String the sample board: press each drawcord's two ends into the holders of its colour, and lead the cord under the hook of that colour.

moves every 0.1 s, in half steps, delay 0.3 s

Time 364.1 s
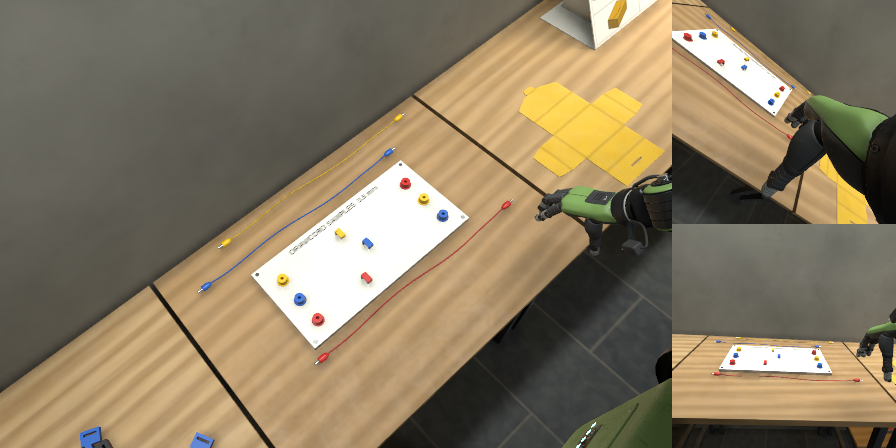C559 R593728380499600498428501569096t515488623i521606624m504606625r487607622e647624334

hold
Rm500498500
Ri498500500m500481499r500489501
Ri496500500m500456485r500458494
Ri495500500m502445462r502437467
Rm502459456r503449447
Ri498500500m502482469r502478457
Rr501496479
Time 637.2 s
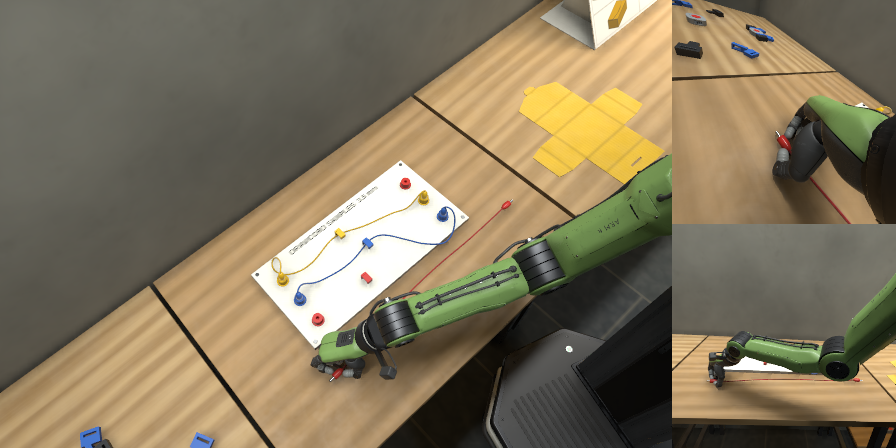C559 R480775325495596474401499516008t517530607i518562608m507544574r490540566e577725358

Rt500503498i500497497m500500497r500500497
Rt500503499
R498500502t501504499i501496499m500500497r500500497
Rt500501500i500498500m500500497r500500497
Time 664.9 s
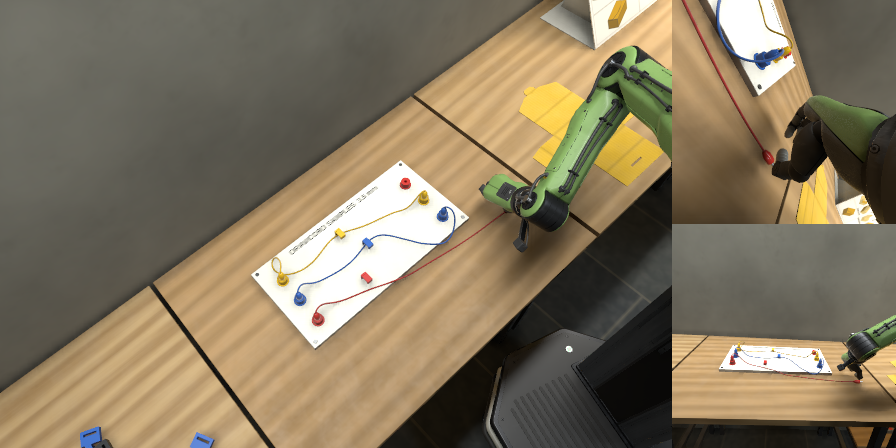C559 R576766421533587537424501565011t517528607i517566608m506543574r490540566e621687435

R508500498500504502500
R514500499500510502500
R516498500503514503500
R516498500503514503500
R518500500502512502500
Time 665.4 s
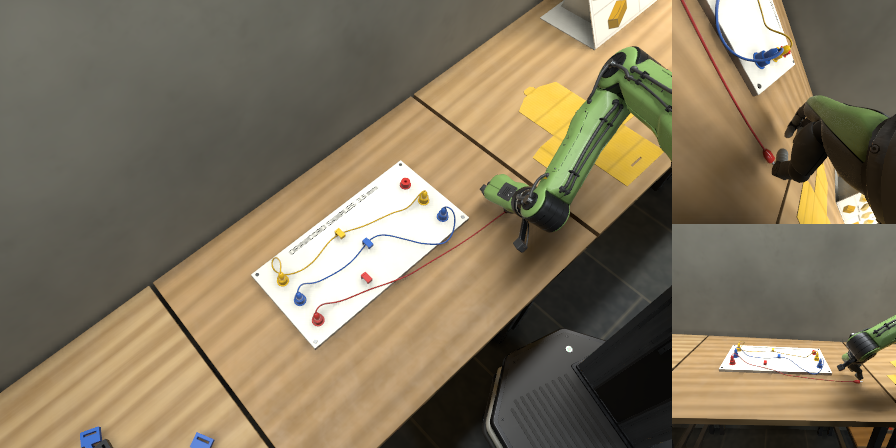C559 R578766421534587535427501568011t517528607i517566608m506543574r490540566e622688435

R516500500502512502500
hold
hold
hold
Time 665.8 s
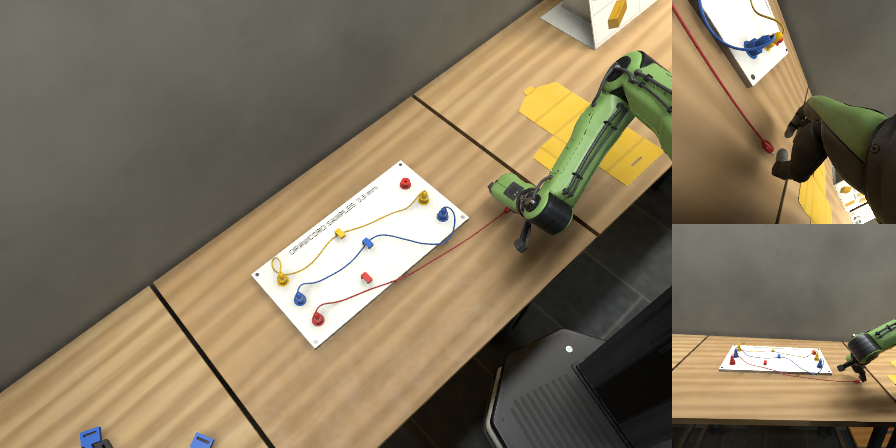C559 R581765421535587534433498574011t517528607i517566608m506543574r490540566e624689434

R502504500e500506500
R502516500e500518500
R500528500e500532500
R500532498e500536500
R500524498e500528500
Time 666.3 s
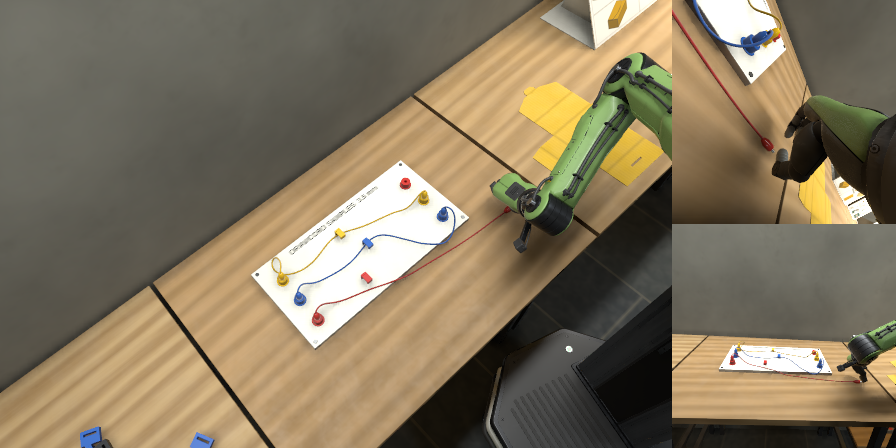C559 R582766422536587534435498576011t517528607i517566608m506543574r490540566e625690434

hold
hold
hold
hold
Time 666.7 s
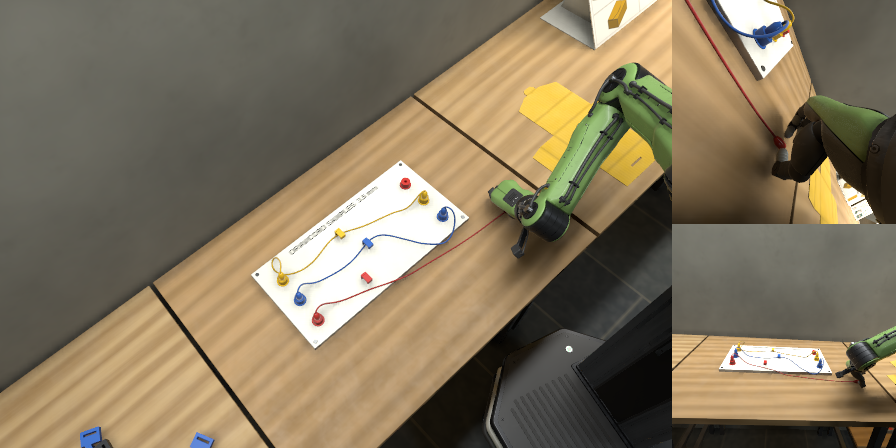C559 R582772421536587534435498576011t517528607i517566608m506543574r490540566e625696434

R500504500500502500500t500501500i500498500
R500508500500504500500t500502499i500497499
R500508500500504500500t500501500i500499500
R500506502502504500500
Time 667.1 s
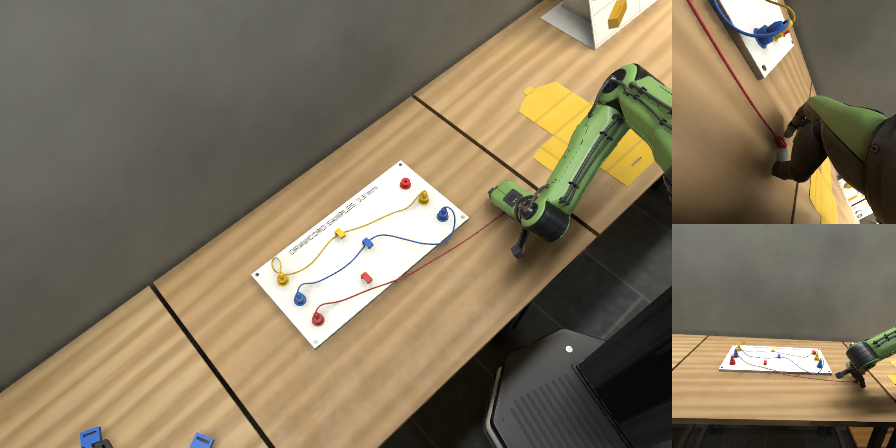C559 R582772421536587534434498576011t517528607i517566608m506543574r490540566e625696434

R500504502
R500504500500502500500
hold
hold
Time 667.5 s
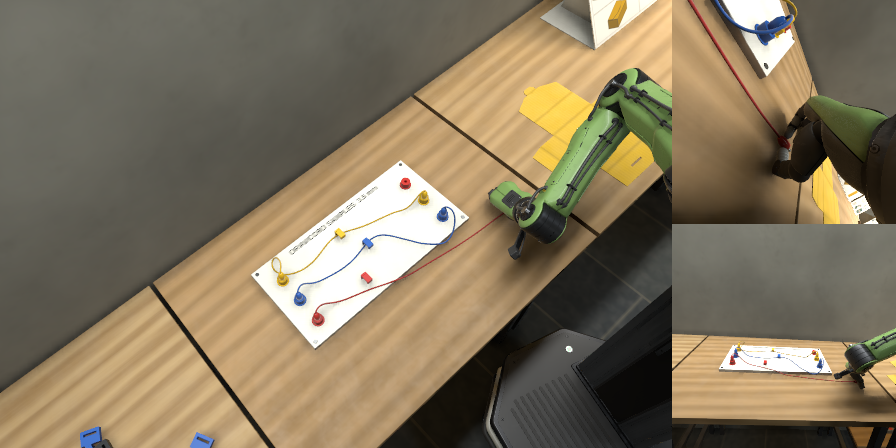C559 R582773422537587533437498578009t517530606i518564608m506543574r490540566e625699432

hold
R498502498i500498499
R498502498500502500500t501503499i501496498m500500499r500500498
Rt501505498i501494497m500500497r500500497
Rt501506498i501494498
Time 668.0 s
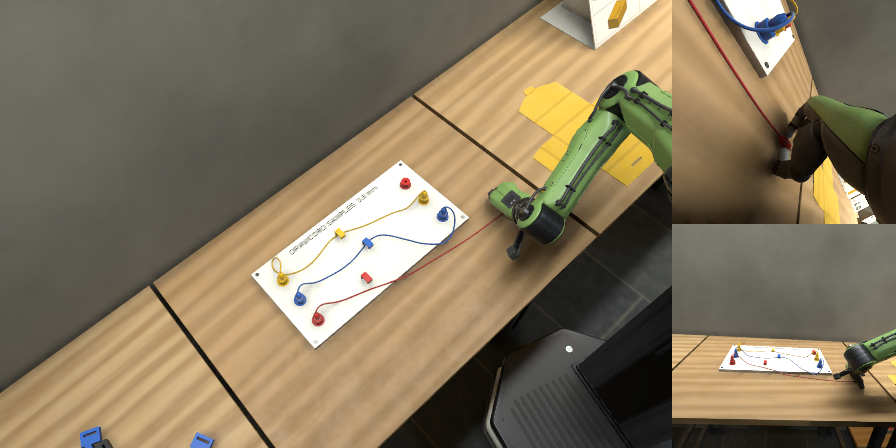C559 R582774422537587532438498578009t517530606i517564608m506543574r490540566e626699432

Rm500500497r500500497
Rt500502500i500498500m500500497r500500497
Rt500500501i500500501m500500497
Rm500500497r500501497
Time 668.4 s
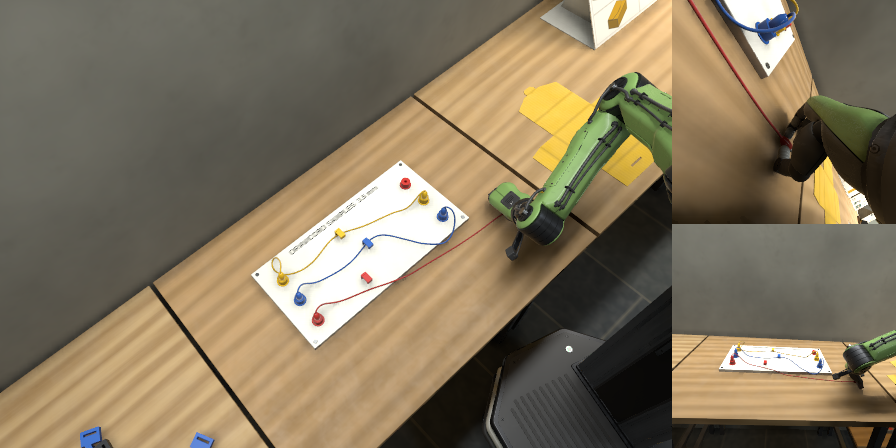C559 R582774421538587532438498579003t517533605i518560606m507543571r490540563e626700432

Rt500501500i500498500r500501498
R498494500500496500500t501502499i501497499m500501498
R498490500500492500500i501496499r500501499
R498488498500492500500t500501500i500498499
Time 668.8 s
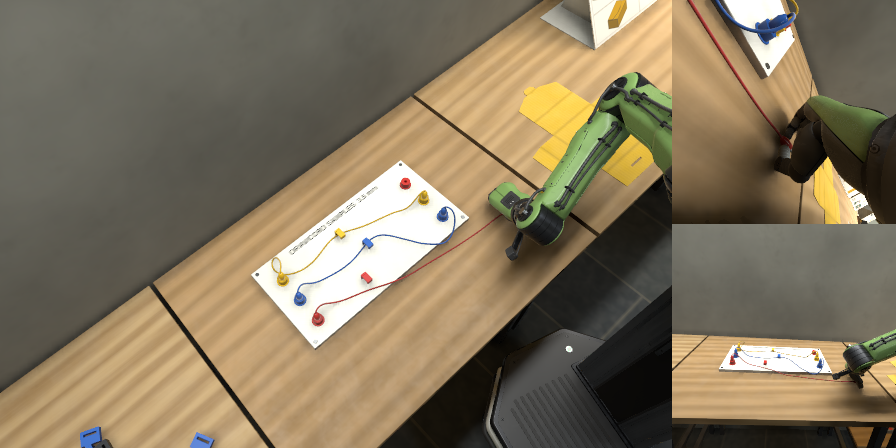C559 R582774421538587532438498579003t517534605i518560607m507543567r490541560e626700432

R496486499500492500500t500502500i500498499
R496486499500490500500m500500501r500500501
R498488498500490500500i500497499
R498492498
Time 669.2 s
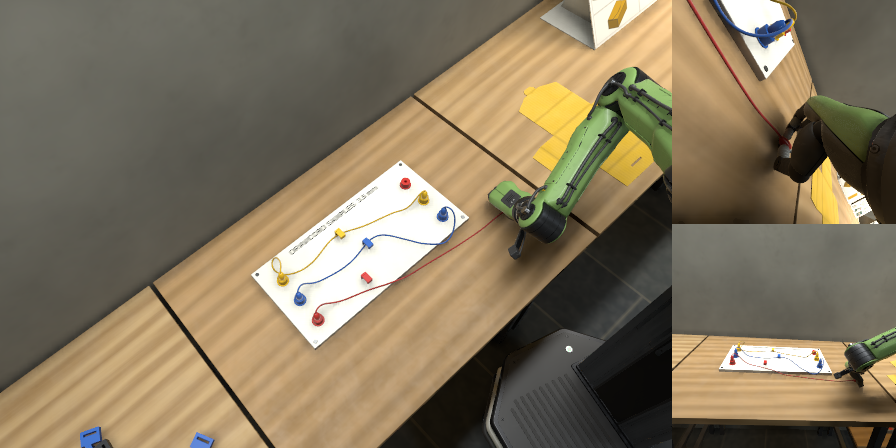C559 R581772421536587534435498576003t518534605i519559607m507544566r490542558e625697433

hold
hold
R500498500
R500490500e500492500
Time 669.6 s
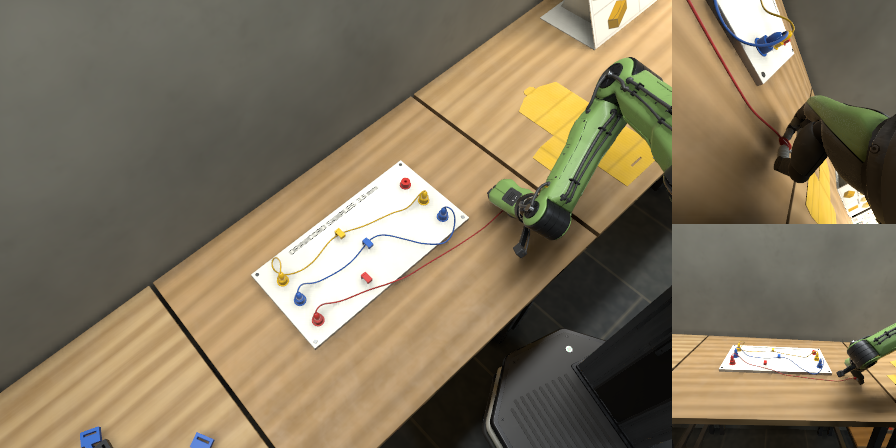C559 R580770421534587536430498572003t518534606i518559607m507544567r490542559e622694435

R500474500e500476500
R500458500e498460500
R500450500e498452502
R500448500e497452503
R500454500e498456500
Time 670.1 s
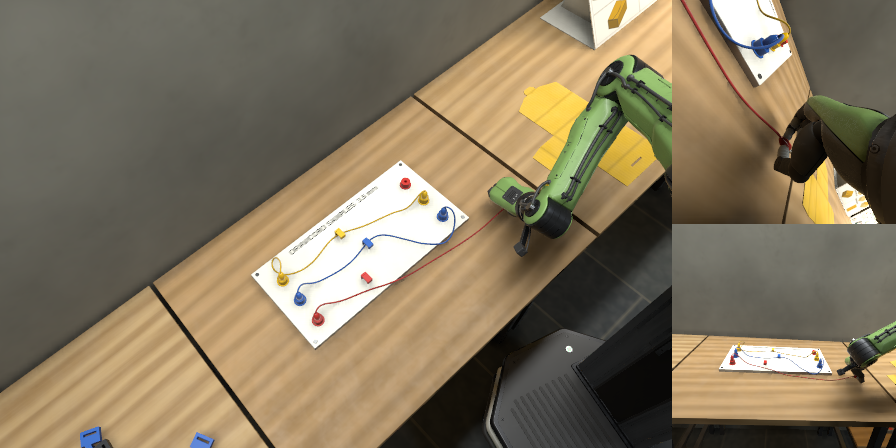C559 R580767421534587536430498572003t518534606i518559607m507544567r490542559e622691435

R500466500e503464497
R500484500
R500496500
hold
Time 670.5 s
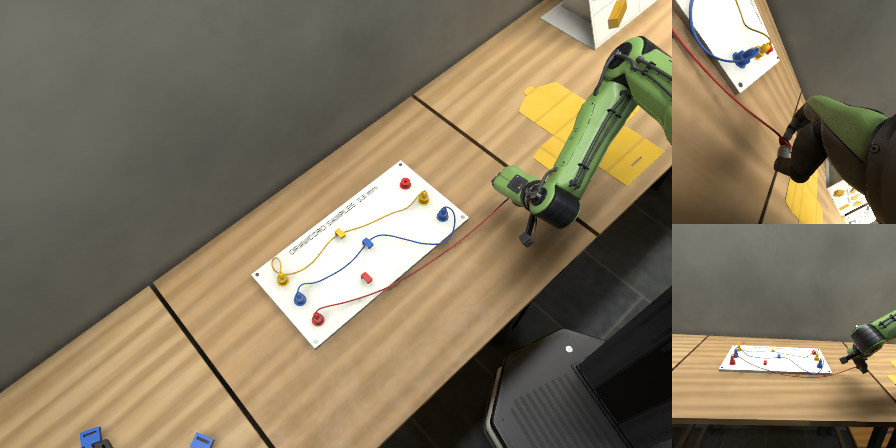C559 R580756421534587536430497572003t518534606i518559607m507544567r490542559e622681435

hold
hold
R491500486496496501500
R479500472490492502500
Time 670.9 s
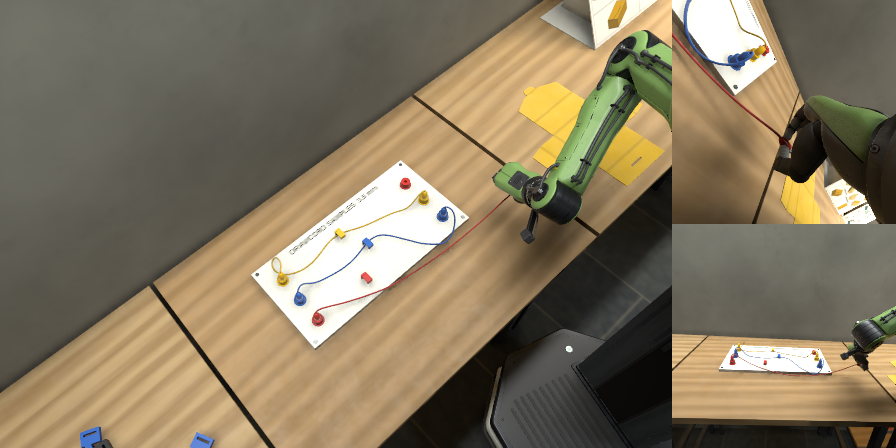C559 R580754421534587536430498572003t518534606i518559607m507544567r490542559e622679435

R474500467488490503500
R472500465488490503500
R470500466487490505500
R468500466487490507500
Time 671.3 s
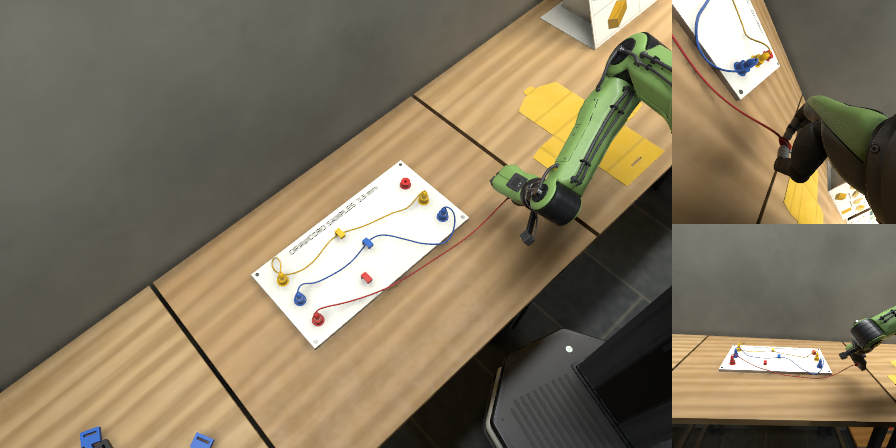C559 R578754418532588534428499570003t518534606i518559607m507544567r490542559e622680435

R462500468487490507500
R460500470488490509500
R457500471488488509500
R455498471488488511500
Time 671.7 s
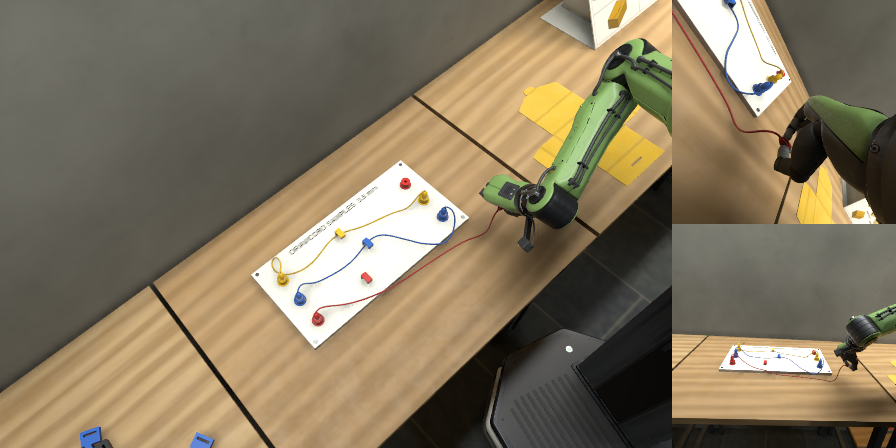C559 R570755410526593527422503563003t518534606i518559607m507544567r490542559e620683433

R451498472486490511500
R448496477489490513500
R445496482490490512500
R442494488491492514500
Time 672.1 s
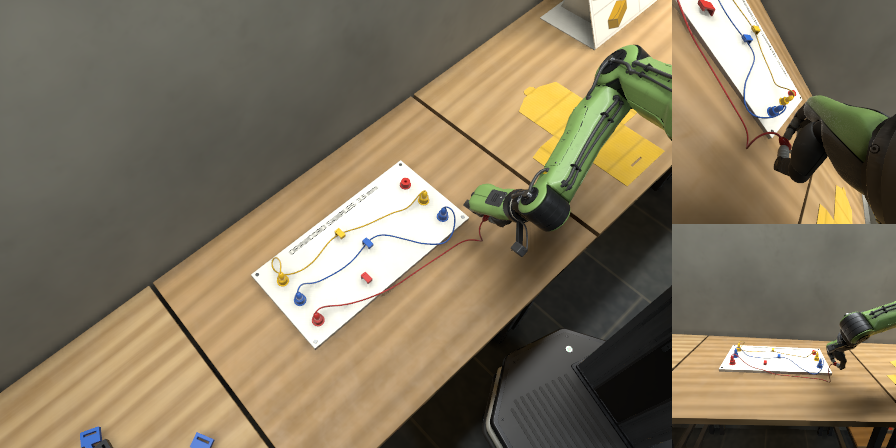C559 R561755404518596522418503557003t518534606i518559607m507544567r490542559e618684432

R440494497493496514500
R438494508495498513500
R439494520497500515500
R441492530499502515500
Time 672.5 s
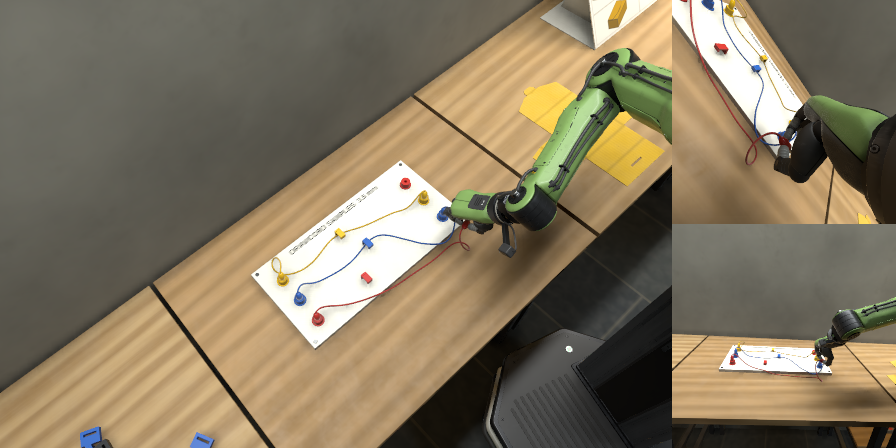C559 R549754400507599515414498551003t518534606i518559607m507544567r490542559e614685432

R444492535501504512500
R446490541501506512500
R448490544501506512500
R451494546499504513500
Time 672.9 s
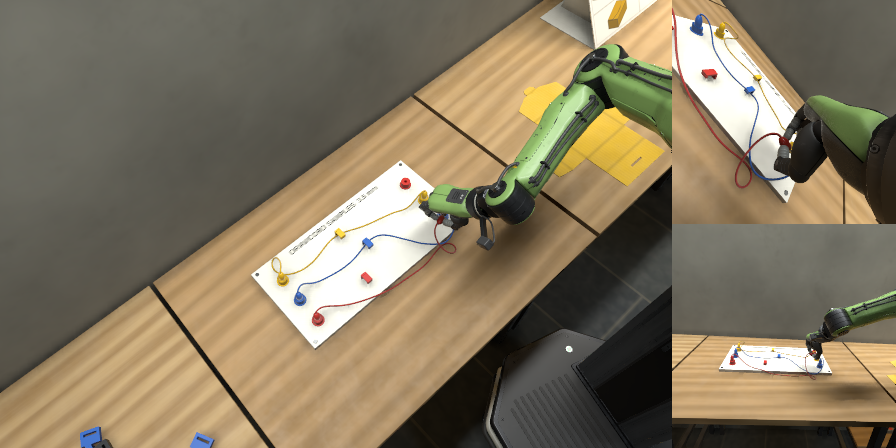C559 R536753403497599513415490551003t518534606i518559607m507544567r490542559e608683432

R448502540490496512500
R445510531482488512500
R449516520476482512500t499503499i501496498
R459518507473480508500m500500499
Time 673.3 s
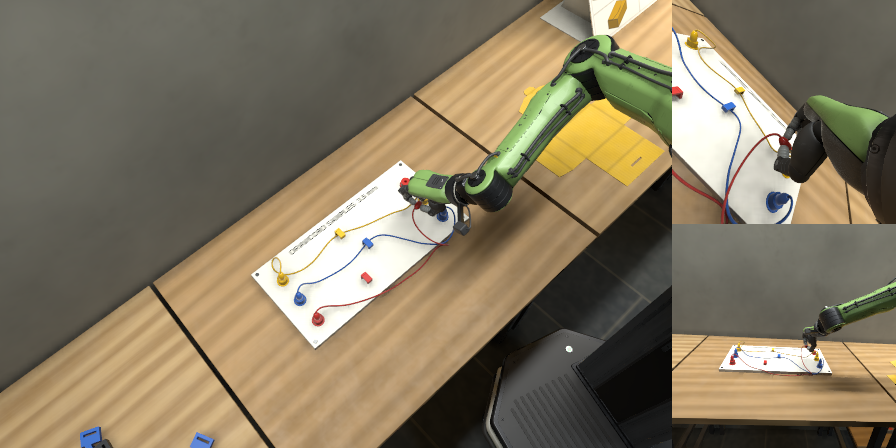C559 R524752413488598514418482554003t518534606i518559607m507544567r490542559e602678434

R469516499473478506500t500504499i501495498r500500499
R478514495472476504500t500505498i501495497m500500498r500501498
R488510492472476504500m500501497r500501497
R494508491472476502500t500506497i501494496
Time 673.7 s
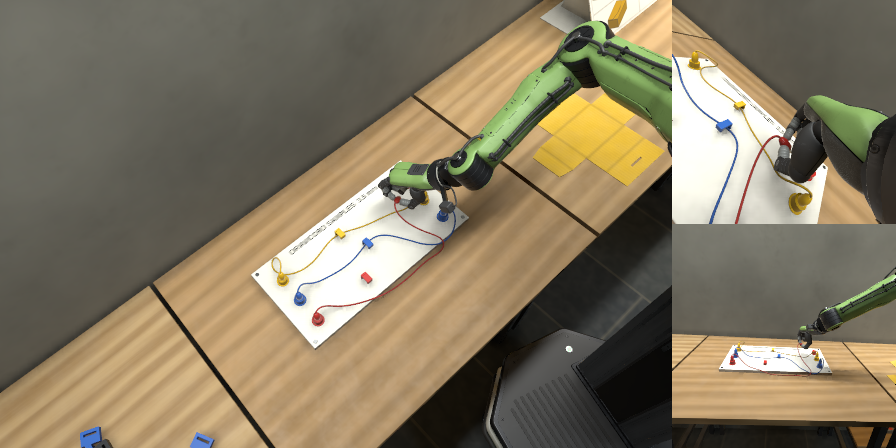C559 R513756417479598492412485546003t517534606i519559607m507544566r490542559e598672436

R502504491472476502500t501505498i501495497
R508500492472478502500t500503499i500497498
R511496495472478502500t500502499m500499501r500499501
R514492499470480503500m500499502r500499502
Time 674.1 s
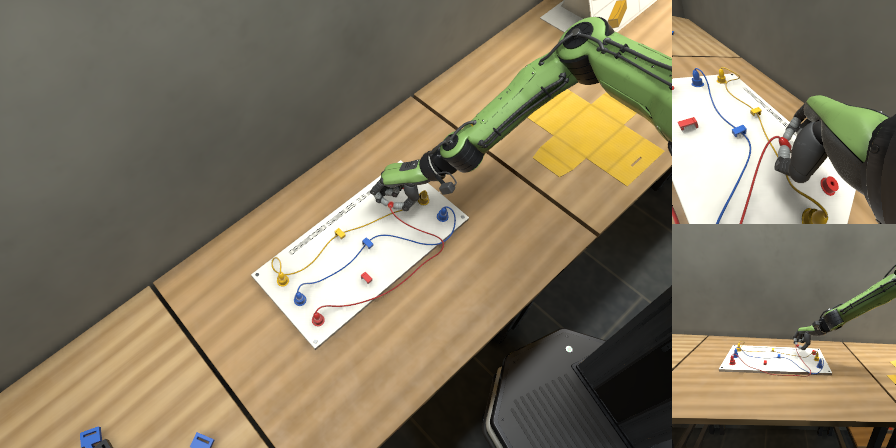C559 R510758415480594471406490533003t517534606i519558607m507545563r490543556e598671436

R516486507470482503500m500499503
R517482513470484505500r500500502
R517480523470488505500
R517480531470494505500
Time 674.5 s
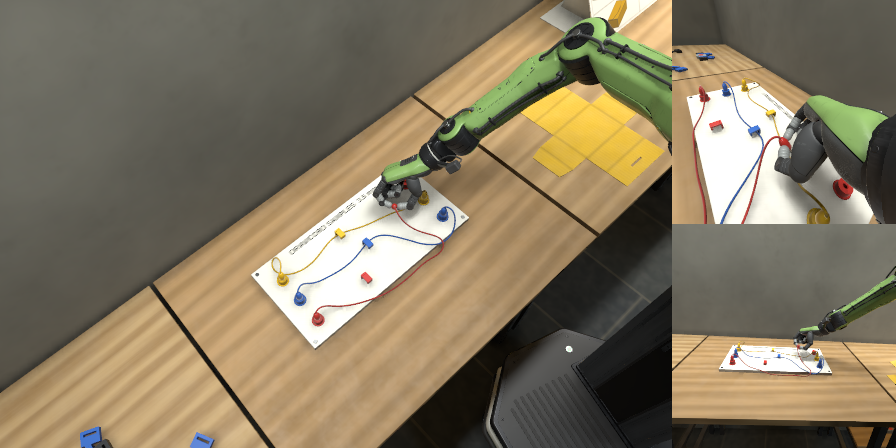C559 R512758413486585449402495519003t517534606i518558607m507544564r490542557e598671436

R511486541471504507500
R505494548475514508500
R500504547479520505500t501503499
R499512543482522504500
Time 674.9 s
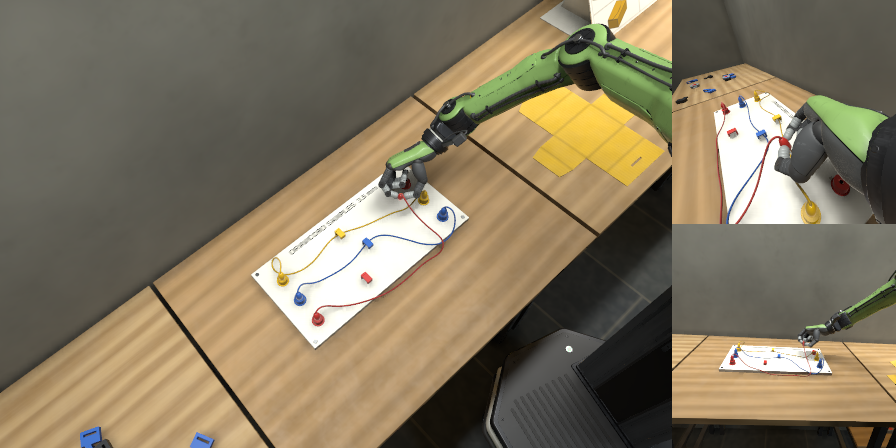C559 R516754418488571430401495511003t517534606i518558607m507544566r490542559e599674435

R503516540484522502500t500503499
R509518539484520500500i501498499
R514520536483520498500m500500501
R517522531485520497500
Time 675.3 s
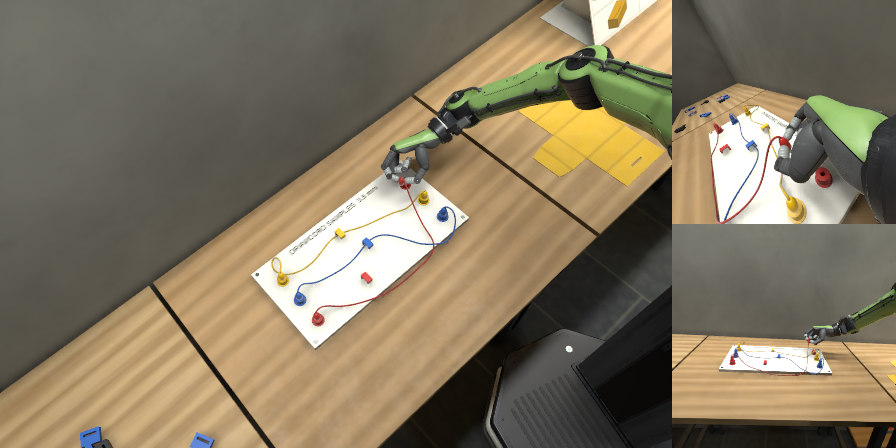C559 R516754429474556422404494527003t517534606i518558607m507544566r490542559e601685429

R515528521489518498500
R511532512496516499500
R505522505
hold
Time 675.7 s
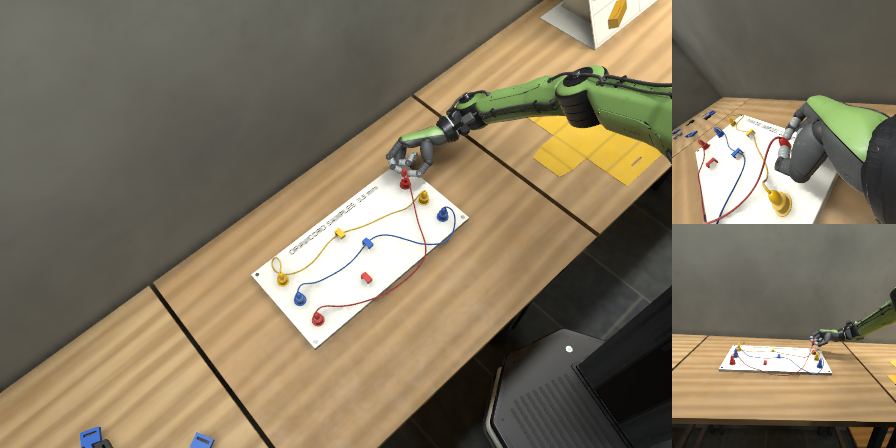C559 R519758437463548420409499542003t517534606i519559607m507544567r490542559e600692425

hold
R500500500500500500500
hold
R498502500500502500500
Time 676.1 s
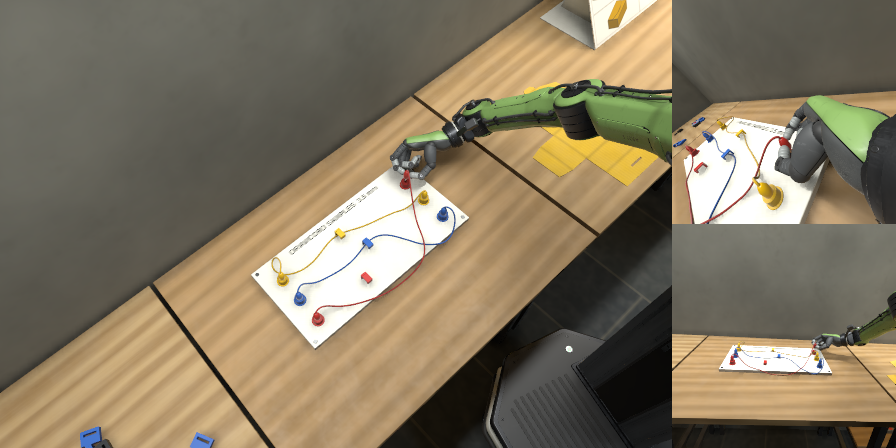C559 R520762438459547422412500547003t517534606i519559607m507544567r490542559e600694423

R498506500
R500508500500502500500
R500506500500502500500
R500506500500502500500
R500506500500502500500
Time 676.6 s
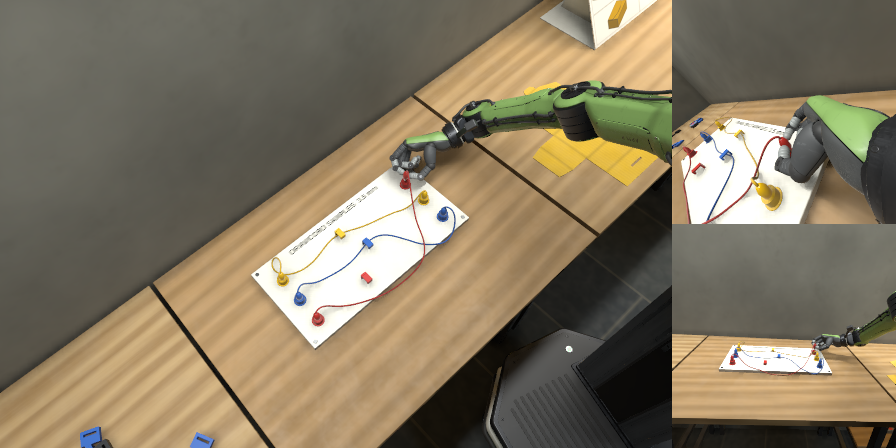C559 R520763438457547423412500548003t517534606i519559607m507544567r490542559e600694422

R500506500500502500500
R500506500500502500500
Rt501503499i500497499
hold
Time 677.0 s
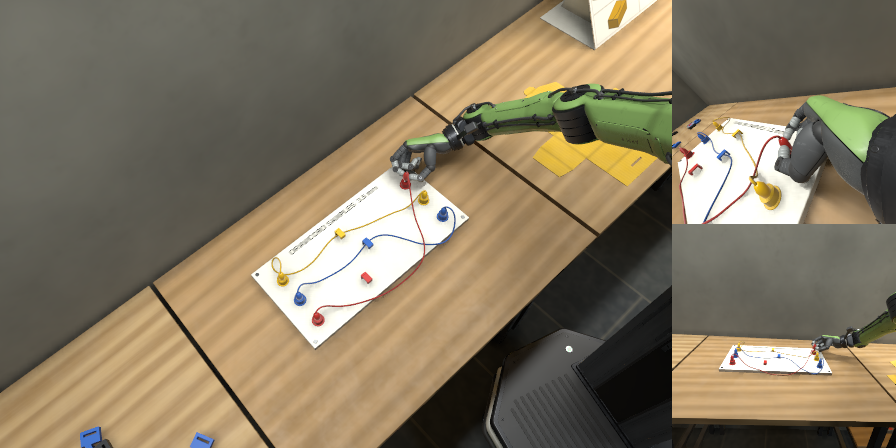C559 R520764438456547424413500550003t517534606i519559607m507544567r490542559e600696421

Rm500500499
Rt501504498r500500499
Rt501505498i501496498m500501498r500500498
R500502498t501506498i501495498m500501498
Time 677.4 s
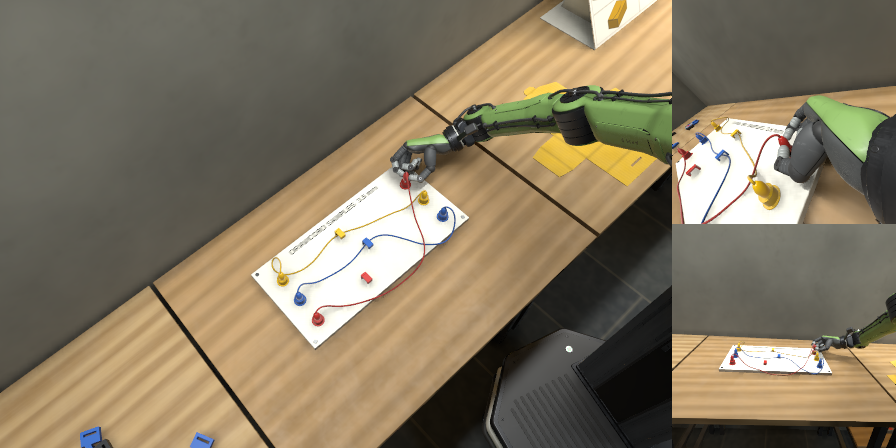C559 R520765438455547424414500550003t518534606i519559607m507544566r490542559e600696421

R500504498503500497500t500504499i500497499m500501498r500501498
R500504498505498497500t500503499r500501500
R500504500m500499500r500500501
R500506500503500497500t500504498i501496498r500500501
R502506500503500497500t500505498i501495498r500500499
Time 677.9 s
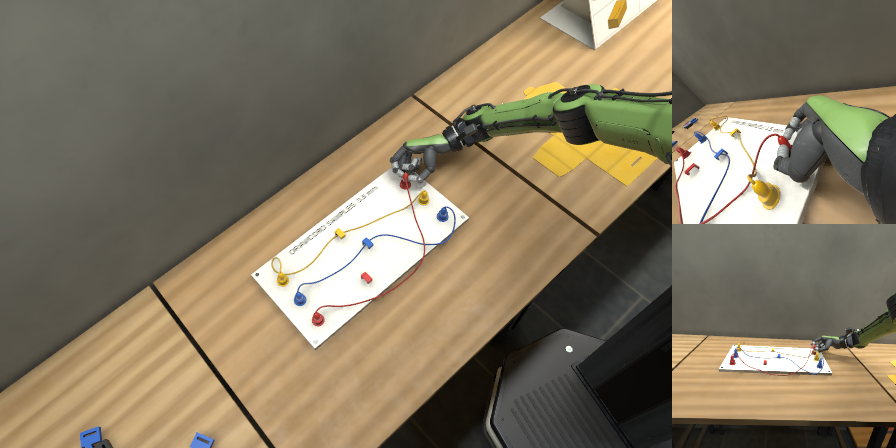C559 R520765438456549424413500550003t518534606i519559607m507545564r490543557e600696421

R502504500t500505497m500501499
R502504500502500500500t500506497i501494497
hold
Rt499506497m500500499
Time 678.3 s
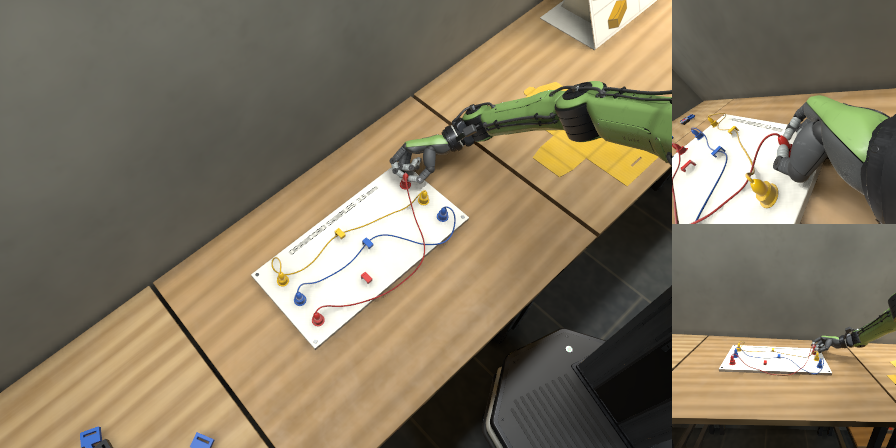C559 R520766438457551426413500550003t519534606i519559607m507544564r490543557e601695422

Rt500507497i501493497
Rt500511495i502490495
R502504500500500498500t500511494
R504506499t500512494i501489494
R502506500502500500500
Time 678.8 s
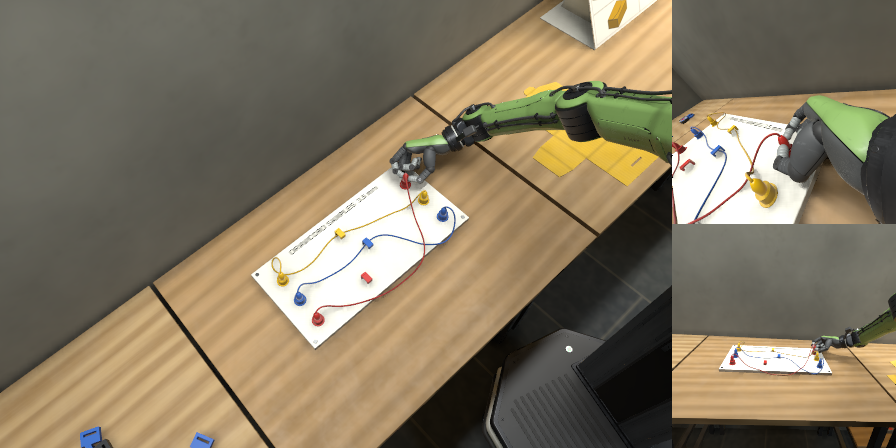C559 R520766438457552426413499549003t519534606i519559607m507545563r490543556e601695423

R502510500
R504514499502502498500
R506514499
R506512499502502498500
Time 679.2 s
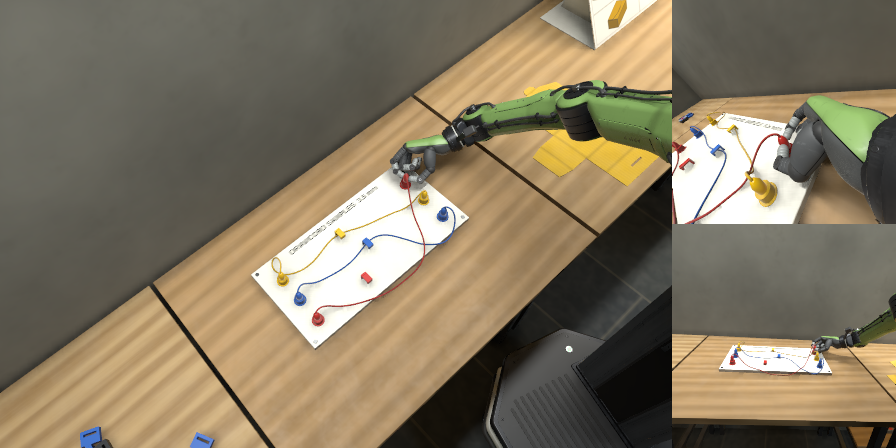C559 R520766438458553426413499549003t519534606i518559607m507545563r490543556e601695423

R504510499
hold
hold
R506510499t499512494i503487493r500500499
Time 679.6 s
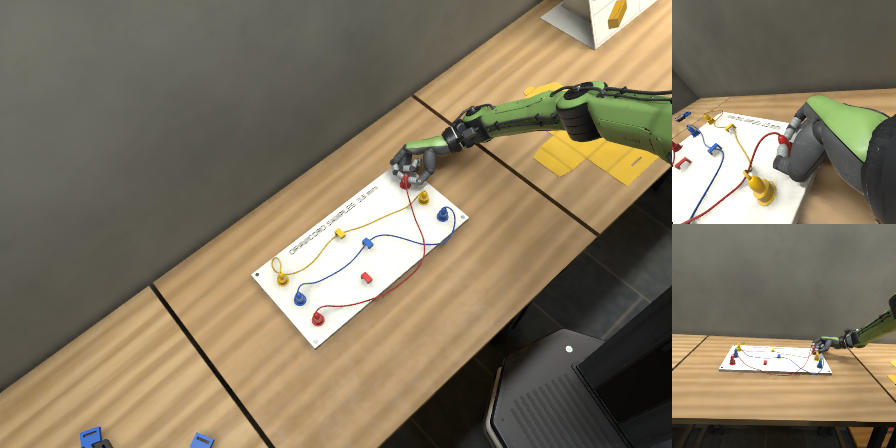C559 R520767438458554427413499550003t519535606i518559607m507545563r490543556e601695423

R506512501t499513493
R504510499502502498500i501486492
Ri496488493
R504508499
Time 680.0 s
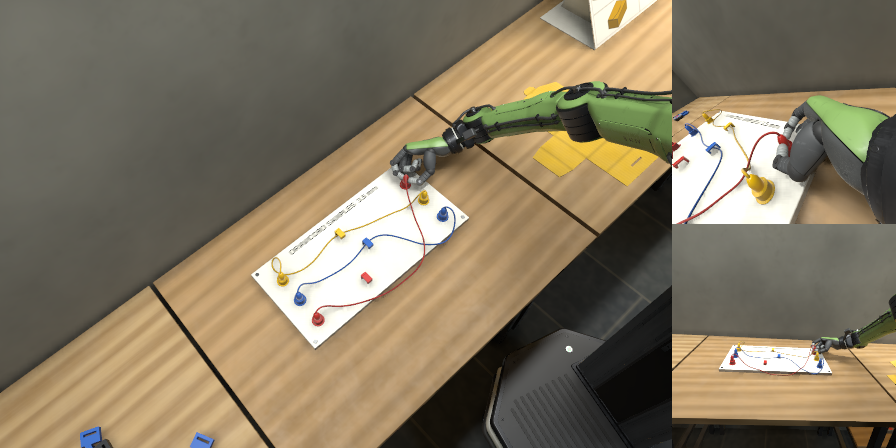C559 R521768438457554428414499551002t520535606i523559607m507545563r490543556e602695422

hold
hold
Ri499486491
hold
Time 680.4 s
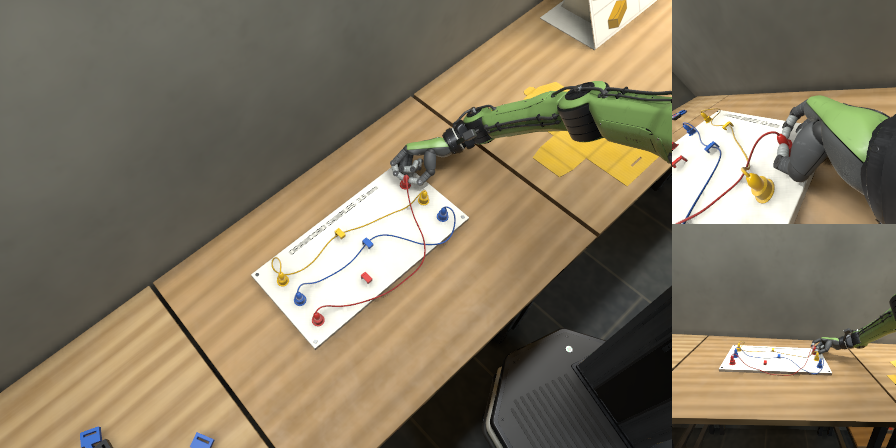C559 R521768438457555428414500551002t519535606i523559608m507545563r490543555e602695422

hold
hold
R504508501t501512494i503486492
R502506502498500498500t501511495i503488493
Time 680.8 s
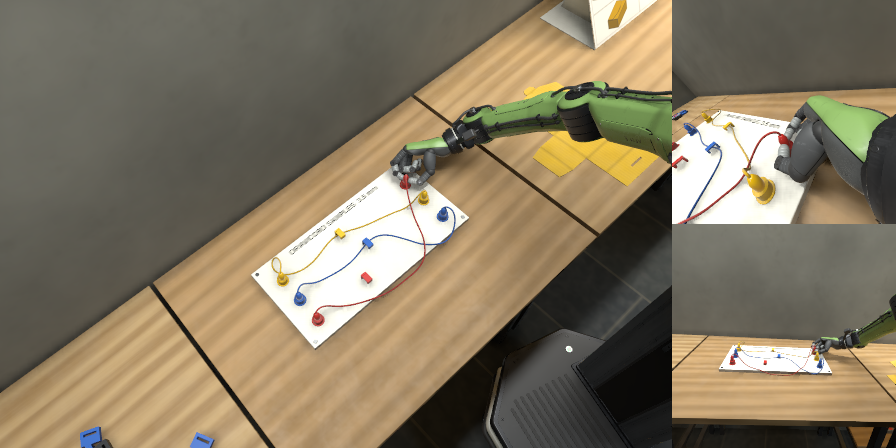C559 R521768438457555428414499551003t518535606i518560608m507545563r490543555e602695423

R502502502t501510496
R500500502500498500500t500509496i501489494
R500496500t499508496i499490494
hold
Rt501508496i502491494
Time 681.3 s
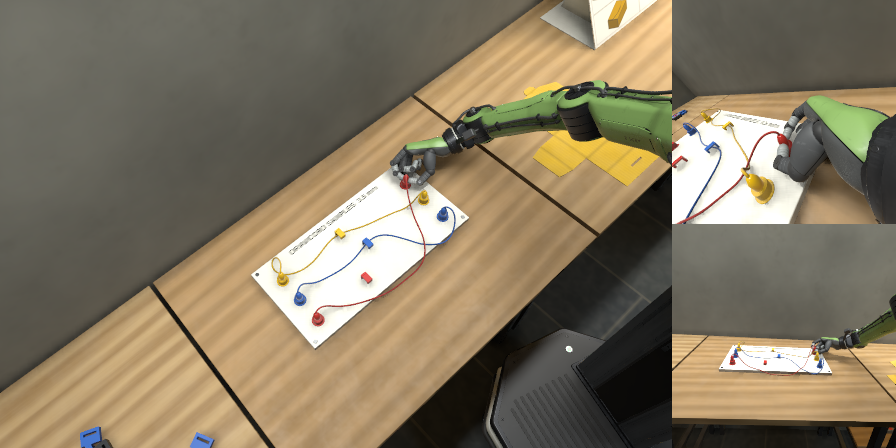C559 R521768438458555428414500551002t519535606i521559608m507545563r490543555e602694423

hold
Ri502491495
hold
hold
R502498502t500504498i500495497
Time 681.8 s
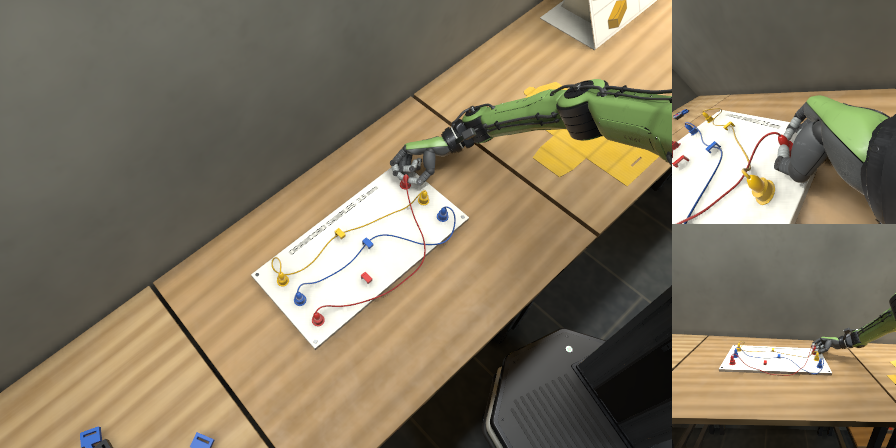C559 R521768438458555428413500550003t518535606i519559608m507545563r490543555e602694423

R502496500500498498500t499500500i499500500
Rt500498500i500501500
R502498502t500496501i500503500
R503498503t501496500i500504499
R504496507t500494500i499507499m500499503r500499503
R507494511500498500500m500499507r500498506
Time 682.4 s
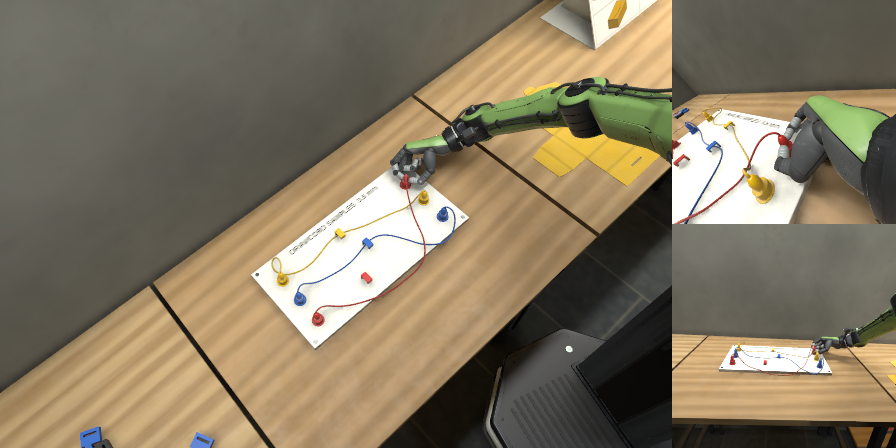C559 R521767438459555428413500549005t517533607i518561608m507545563r490543555e602694424

R509492514m500498507r500498508
R510488516500496500500i500501500m500499507
R509484514500496500500m500500505r500499504
R508480508500492500500r500500503
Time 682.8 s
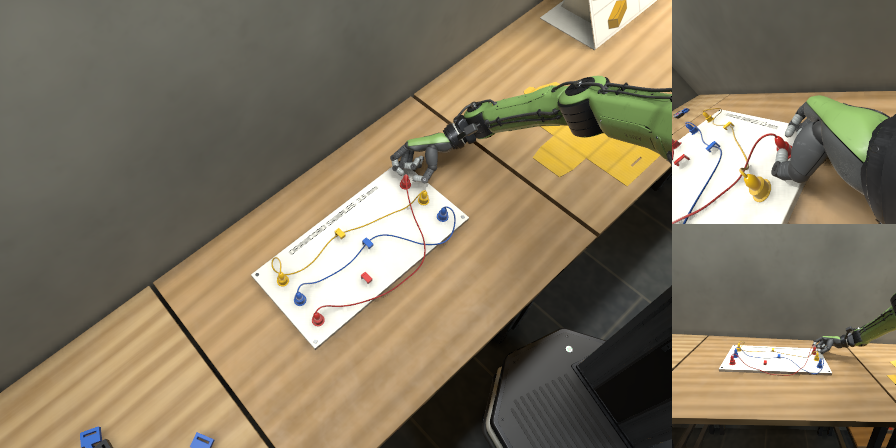C559 R522767440460556427413500549013t518527607i517567607m507544568r490541560e602693424

R507476505500490500500r500500502
R507470505500486500500
R504464501500484500500
R493464489503482503500
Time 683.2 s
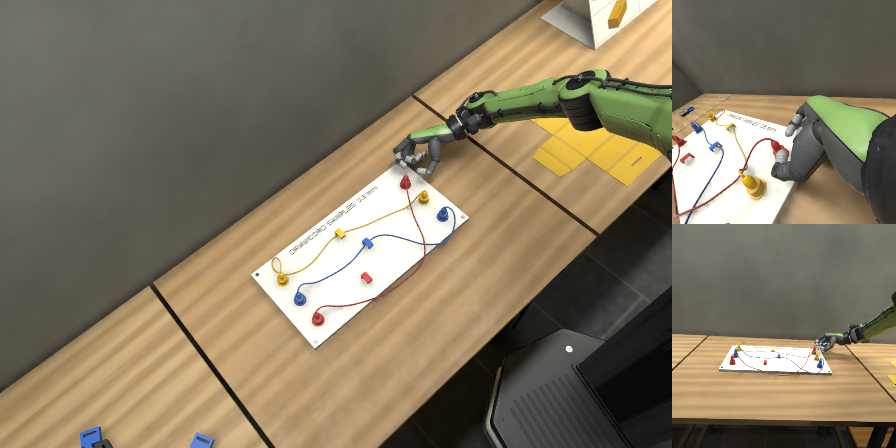C559 R524763443463556426411500545014t517527607i517568607m507543574r490540565e602691426

R481466478506480507500
R475466469510478508500
R471464463512476508500
R469466462512476510500
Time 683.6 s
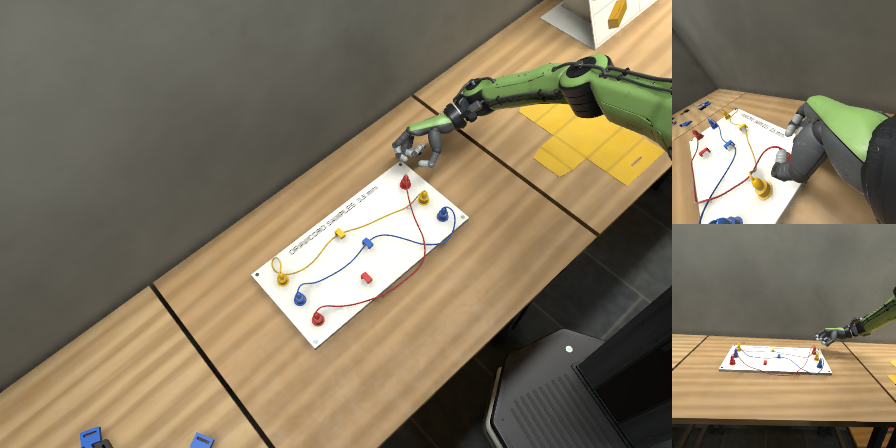C559 R524755441471557423406498534014t517527607i517568607m507544574r490540566e602686429

R470470458513478511500
R470476458512480510500
R473482463512486510500
R485490477508492506500
